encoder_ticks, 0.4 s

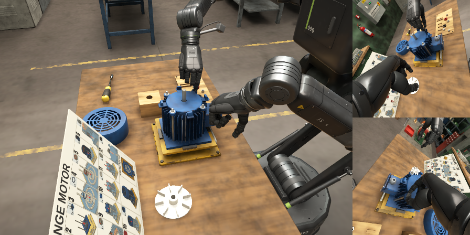R joints 93 25 -98 83 109 -50 -29, 506 9 203, 0 0 -100, 18 98 0, 3, tips 15 33 124, 16 59 125, 7 44 67, -10 42 59, -22 40 54. L joints 50 50 -25 96 82 -87 -27, 495 283 243, 0 0 -100, -57 82 0, 22, tips 15 -21 124, 15 -72 125, 6 -44 74, -10 -40 66, -21 -39 59. Torso joints 308. Base. Camera 720 756 702, -15 -76 -64, -98 20 -1
3109,2330,938,2993,3290,1484,1719,3,15,33,124,16,59,125,7,44,67,-10,42,59,-22,40,54,2617,2613,1762,3137,2981,1056,1740,22,15,-21,124,15,-72,125,6,-44,74,-10,-40,66,-21,-39,59,308,0,0,2048

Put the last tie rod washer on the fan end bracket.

3108,2327,940,2987,3291,1482,1716,0,16,38,122,16,55,124,7,44,67,-10,41,60,-21,40,54,2617,2613,1762,3137,2981,1056,1740,22,15,-21,124,15,-73,125,6,-44,75,-10,-40,66,-21,-39,59,308,0,0,2048
